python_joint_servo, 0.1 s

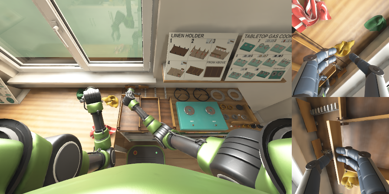R joints -43 20 73 -50 -51 -120, 606 128 889, 37 1 -93, -93 0 -37, 0, tips 0 -17 148, 12 -2 138, -12 -2 138. L joints 12 -4 133 -23 -78 -159, 475 364 1042, 20 16 -97, 75 61 26, 32, tips 0 31 146, 12 -18 147, -12 -18 146. Torso joints 687. Base. Head 0 58. Camera 102 2 1678, 53 0 -85, 0 -100 0
right.servo_j([-0.744, 0.356, 1.268, -0.866, -0.888, -2.091])
right.gripper.move(0.000)
right.move_thumb(0.000, -0.017, 0.148)
right.move_index(0.012, -0.002, 0.138)
right.move_middle(-0.012, -0.002, 0.138)
left.servo_j([0.207, -0.067, 2.325, -0.394, -1.368, -2.773])
left.gripper.move(0.032)
left.move_thumb(0.000, 0.031, 0.146)
left.move_index(0.012, -0.018, 0.147)
left.move_middle(-0.012, -0.018, 0.146)
torso.move(0.687)
base.move(0.000, 0.000, 0.000)
head.move(-0.001, 1.013)

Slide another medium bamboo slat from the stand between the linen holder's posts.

right.servo_j([-0.748, 0.360, 1.261, -0.869, -0.889, -2.085])
right.move_thumb(0.000, 0.011, 0.134)
right.move_index(0.012, -0.018, 0.127)
right.move_middle(-0.012, -0.018, 0.127)
left.move_index(0.012, -0.019, 0.147)
left.move_middle(-0.012, -0.018, 0.147)
